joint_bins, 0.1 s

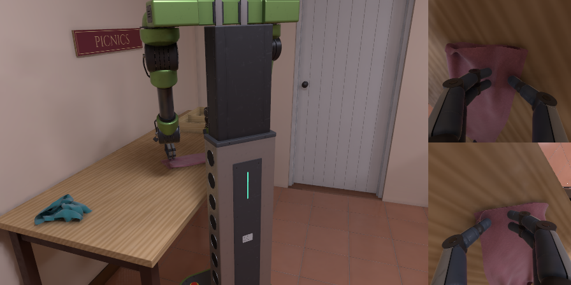R joints -7 10 85 -4 -73 -171, 526 -167 24, -30 0 -95, -95 3 30, 27, tips 0 -23 146, 12 21 146, -12 21 147. L joints -15 16 77 -9 -72 -160, 547 96 24, -31 0 -95, 95 7 -31, 27, tips 0 23 145, 12 -21 147, -12 -21 147. Torso joints 708. Base. Camera -1133 547 726, 86 -37 -34, -41 -91 -3

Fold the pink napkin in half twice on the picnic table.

128 128 128 128 128 128 58 128 128 128 128 128 128 128 128 128 128 128 129 128 127 128 67 128 128 128 128 128 128 128 128 128 128 128 128 128
